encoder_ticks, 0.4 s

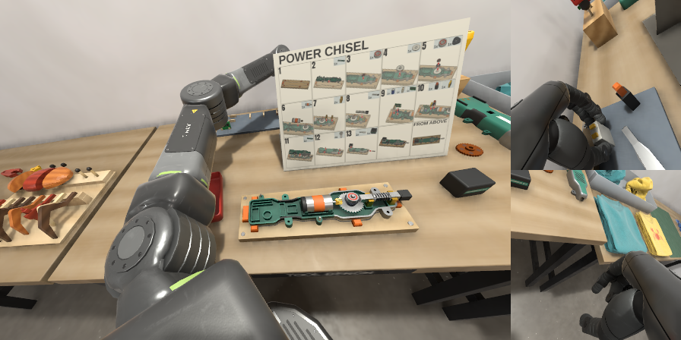R joints 110 68 -58 125 -94 97 -139, 432 -273 154, 2 -9 -100, 98 20 0, 18, tips 15 24 124, 15 70 125, 6 43 74, -10 41 66, -22 39 59. L joints 115 57 -106 48 128 -53 -43, 675 491 38, 16 -6 -99, -91 39 -17, 24, tips 15 -26 124, 23 -64 125, 7 -65 125, -10 -40 64, -21 -39 57. Torso joints 159. Base. Head 54 39. Camera 143 70 378, 32 63 -71, 80 -58 -16
3294,2825,1383,3473,973,3151,470,18,15,24,124,15,70,125,6,43,74,-10,41,66,-22,39,59,3352,2694,842,2593,3507,1444,1560,24,15,-26,124,23,-64,125,7,-65,125,-10,-40,64,-21,-39,57,159,0,0,2048,2667,2492

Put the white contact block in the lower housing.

3295,2825,1383,3473,973,3151,470,17,14,24,124,15,70,125,6,44,74,-10,41,65,-22,39,59,3363,2693,844,2590,3501,1432,1566,9,16,-37,122,23,-59,124,6,-59,123,-10,-40,59,-21,-39,54,159,0,0,2048,2667,2492
